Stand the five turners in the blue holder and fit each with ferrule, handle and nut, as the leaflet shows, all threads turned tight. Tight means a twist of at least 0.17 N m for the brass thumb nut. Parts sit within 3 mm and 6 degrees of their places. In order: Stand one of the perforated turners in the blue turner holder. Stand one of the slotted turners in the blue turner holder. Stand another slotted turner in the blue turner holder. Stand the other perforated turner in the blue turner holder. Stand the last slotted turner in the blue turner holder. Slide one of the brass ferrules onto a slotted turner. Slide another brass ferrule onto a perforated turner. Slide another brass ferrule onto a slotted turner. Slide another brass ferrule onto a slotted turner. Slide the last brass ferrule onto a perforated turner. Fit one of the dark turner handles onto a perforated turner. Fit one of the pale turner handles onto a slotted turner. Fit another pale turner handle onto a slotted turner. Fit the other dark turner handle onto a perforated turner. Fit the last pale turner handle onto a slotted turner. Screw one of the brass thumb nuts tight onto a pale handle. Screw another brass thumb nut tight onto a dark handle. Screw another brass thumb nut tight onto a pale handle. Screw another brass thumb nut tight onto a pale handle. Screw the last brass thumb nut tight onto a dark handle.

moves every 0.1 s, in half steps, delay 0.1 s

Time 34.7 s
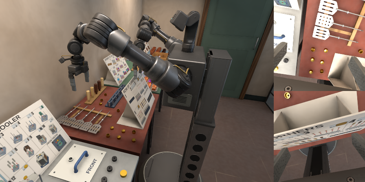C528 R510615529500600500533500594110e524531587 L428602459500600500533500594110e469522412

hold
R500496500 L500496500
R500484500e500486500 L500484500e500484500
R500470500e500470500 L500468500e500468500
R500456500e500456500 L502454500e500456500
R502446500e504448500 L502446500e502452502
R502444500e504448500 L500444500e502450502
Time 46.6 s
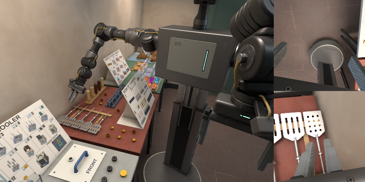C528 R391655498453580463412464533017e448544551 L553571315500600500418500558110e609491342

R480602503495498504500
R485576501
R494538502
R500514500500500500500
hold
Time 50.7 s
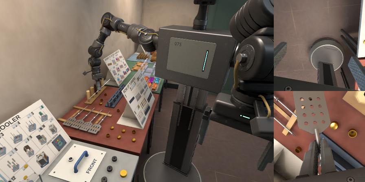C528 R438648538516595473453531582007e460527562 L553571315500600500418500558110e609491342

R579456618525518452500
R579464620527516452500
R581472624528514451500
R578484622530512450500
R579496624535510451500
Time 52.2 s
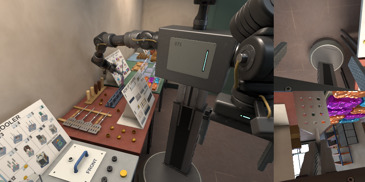C528 R478642600583555506493500600007e447558549 L553571315500600500418500558110e609491342

hold
hold
R501498502
hold
hold
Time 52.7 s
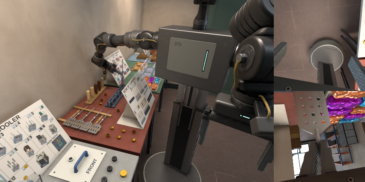C528 R478642600584555506493500600007e447558549 L553571315500600500418500558110e609491342

hold
R500504500
R500510500
R500518500
R501522502
R501532502
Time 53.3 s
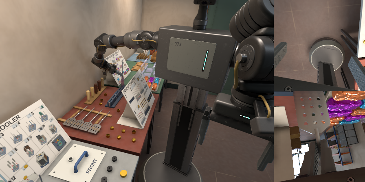C528 R478645601584555506493500600007e447560548 L553571315500600500418500558110e609491342

R500540500
R500540500500502500500
R500532500500504500500
R500520500500504500500
R502512499501504502500
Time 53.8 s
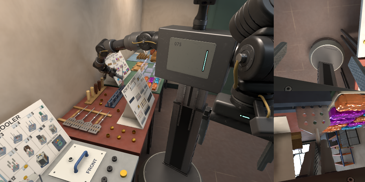C528 R478654601584554504495500600007e449570548 L553571315500600500418500558110e609491342

hold
hold
hold
hold
R500500500500500500513
hold
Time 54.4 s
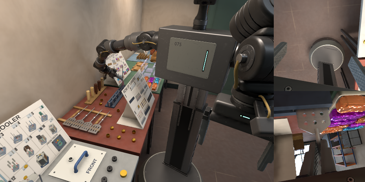C528 R478655601584555503496500600007e450571548 L553571315500600500418500558110e609491342

hold
R500500500
hold
hold
hold
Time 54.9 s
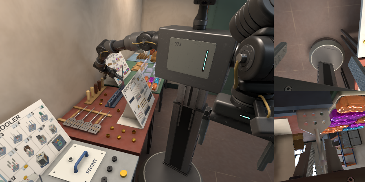C528 R478655601584555503496500600020e450571548 L553571315500600500418500558110e609491342

hold
hold
R485482499e493490492
R466464496e483474489
R454454481494498507500e479454491
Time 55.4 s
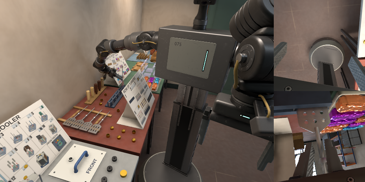C528 R476653601584555503496500600020e450571548 L553571315500600500418500558110e609491342

R459462460484496515500
R457488424468492529500
R450516390454486543497
R443534370449482551500
R436538364450480555500
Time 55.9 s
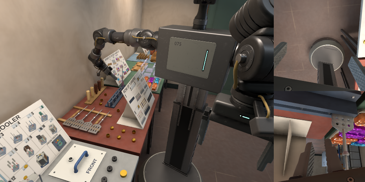C528 R464650583569572494485522596019e447550550 L553571315500600500418500558110e609491342

R431536368454478554500
R425534370457476555500e525464527
R422534373461476555500
R419532375464476556500
R418530379468474557500
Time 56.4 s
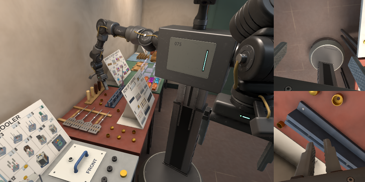C528 R446659550533591474452540578017e452536556 L553571315500600500418500558110e609491342

R415530376471472558500
R412532379474472557500
R409532383477474558500
R410534386478474560500
R409534389481474563500
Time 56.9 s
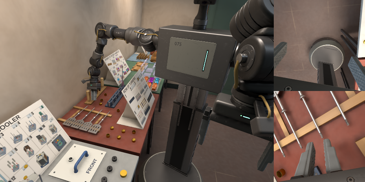C528 R424666520496589455419523554017e450542554 L553571315500600500418500558110e609491342

R410532393485476561500
R412532396488478560500
R429528418491484550500
R449520438494488536500
R474512469497494520500
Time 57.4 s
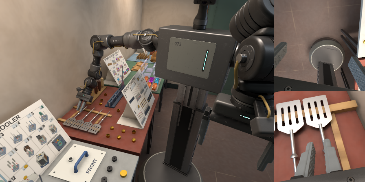C528 R403673496466574442408486537017e442559542 L553571315500600500418500558110e609491342

hold
hold
hold
hold
hold
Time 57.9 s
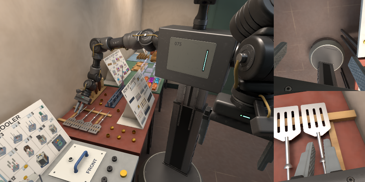C528 R401674493463572441408481535017e442564539 L553571315500600500418500558110e609491342

R497514497
R494528496
R491534493
R492532495e496534474
R494520496
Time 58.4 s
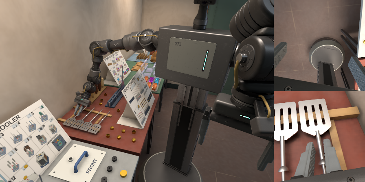C528 R400679492463572441408481535017e442568536 L553571315500600500418500558110e609491342

hold
hold
R502500499500500500483
R500500500
hold
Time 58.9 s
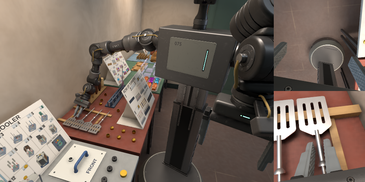C528 R400681492463572441408481535017e441571534 L553571315500600500418500558110e609491342

hold
hold
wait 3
R500478500
R503454503
R518440525500504494500
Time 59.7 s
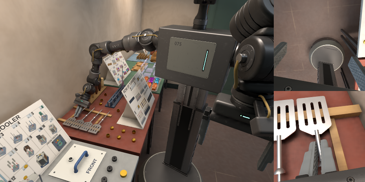C528 R400680492463572441408481535007e441570534 L553571315500600500418500558110e609491342

R540440549500508483500
R561448577504514464500
R576456593506522447500
R583464601508528435500
R584464603511532432500
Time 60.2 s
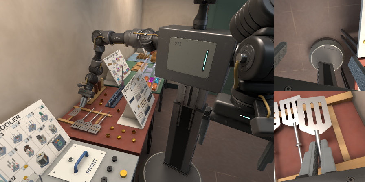C528 R410667506474580446410500544007e445551548 L553571315500600500418500558110e609491342

R584462603515532432500e538438545
R586460604518534433500e532446533
R586460602521536437500e526454522
R585460607525536437500
R584458605530536437500
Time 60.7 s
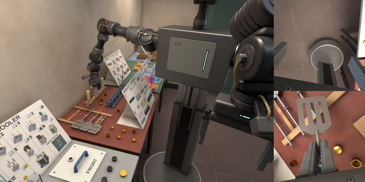C528 R431658531510591460438537569007e454535557 L553571315500600500418500558110e609491342

R584456605533536441500
R584456605536534442500
R585456607540534442500
R585456607543532445500
R584458605547530448500
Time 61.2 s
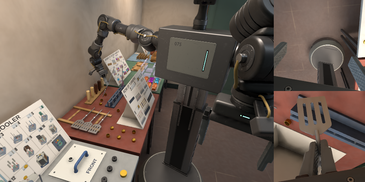C528 R452647557546586478482534592007e454530557 L553571315500600500418500558110e609491342

R581466602543526454500
R577478597538522460500
R558500574527514475500
R538516550514506486500
R517516523
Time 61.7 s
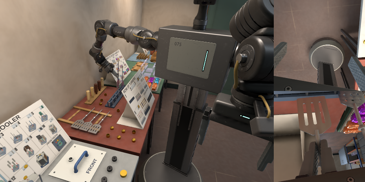C528 R471641581571570491510502599007e449537553 L553571315500600500418500558110e609491342

R508506510504500499500
hold
hold
hold
R500506500
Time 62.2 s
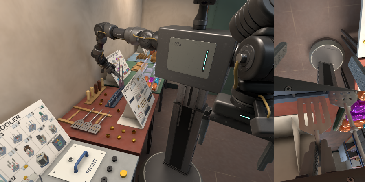C528 R474643584573568493510499599007e449541552 L553571315500600500418500558110e609491342

R500512500
R500518500
R500522500
R500532500
R500540500
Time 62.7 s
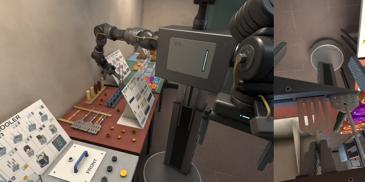C528 R474646584573568493511499599007e448544552 L553571315500600500418500558110e609491342

R500540500500502500500
R500532500500504500500
R500520500501504502500
R500510500501504502500
R500504500
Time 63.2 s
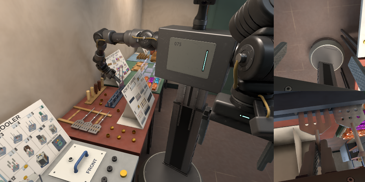C528 R474655584573568491512500599007e447552550 L553571315500600500418500558110e609491342

hold
hold
hold
hold
R500500500500500500513
hold
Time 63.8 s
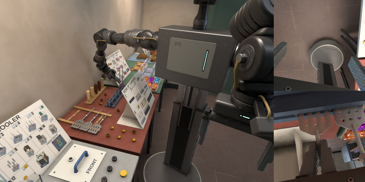C528 R474655584572568490514500599007e447552550 L553571315500600500418500558110e609491342

hold
hold
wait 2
R488486502
R475472503
R467462502
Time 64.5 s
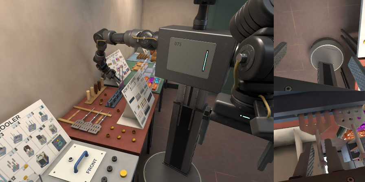C528 R473654584572568490514500599020e447552550 L553571315500600500418500558110e609491342

R465464492498500501500
R461476464492496507500
R457496426482492515497
R450518401468482529500
R443534389455474540500
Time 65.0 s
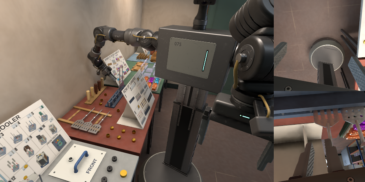C528 R463648578569572489511506599020e447545551 L553571315500600500418500558110e609491342

R439540382450470549500
R438538380453468552500
R436538381457466555500
R436538381459466556500
R436538381462464557500
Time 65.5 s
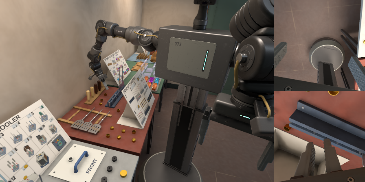C528 R448657549542587473475540588017e451537555 L553571315500600500418500558110e609491342

R436536381465464560500
R435534379468464563500
R436534381473464564500
R438534380475464565500
R439534382480464565500
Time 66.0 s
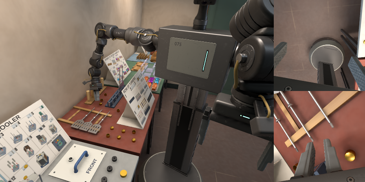C528 R432666519507589454429537560017e449543553 L553571315500600500418500558110e609491342

R441532388485470561500
R444530391487474556500
R456524412491484540500
R470518438497492520500
R484510470
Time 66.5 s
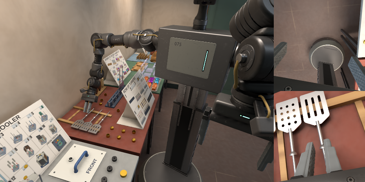C528 R418674491480578441407503537017e443558543 L553571315500600500418500558110e609491342

hold
R500500500
hold
hold
R499514496
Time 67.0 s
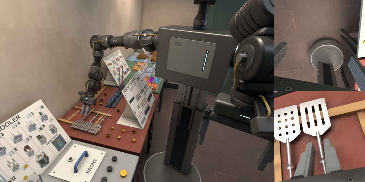C528 R415675487478578441407500536017e442560541 L553571315500600500418500558110e609491342

R500528494
R499536492
R497532493
R498520494
hold
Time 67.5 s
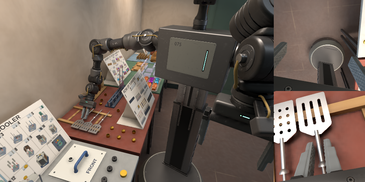C528 R415682486478578441407500536017e441566537 L553571315500600500418500558110e609491342

hold
R502500499499500503483
R500500500
R500500500500500500500
hold
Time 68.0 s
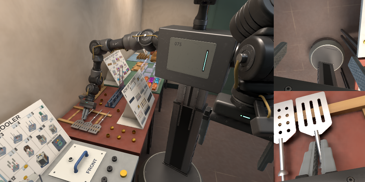C528 R415682486477577441407500536007e441567537 L553571315500600500418500558110e609491342

hold
hold
R500478500
R501456504501502497500
R508432516501504491500
R524422536501508480500
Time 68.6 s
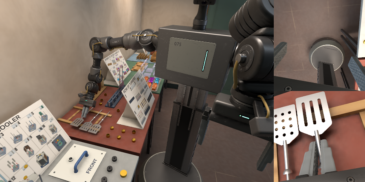C528 R415677486478578442407501537007e442563539 L553571315500600500418500558110e609491342

R542422561502520461500
R559432583505530440500
R568446601509538428500
R572454605514540424500
R572460607519540426500
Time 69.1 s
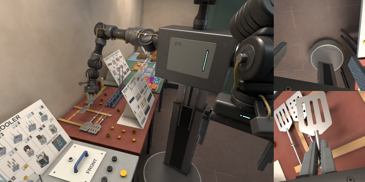C528 R428660505501586449426535557007e448543552 L553571315500600500418500558110e609491342

R575460609522540428500e524462523
R573460609527540430500e520472518
R573460609532540430500e509480507
R574460611537540433500
R573458609539538434500
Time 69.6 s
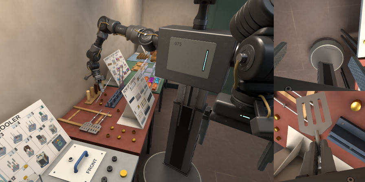C528 R446650532538584461479549585007e454533557 L553571315500600500418500558110e609491342

R573458609544536436500
R571462608546534440500
R570470606545530444500
R565480599542526452500
R550502577530516467500
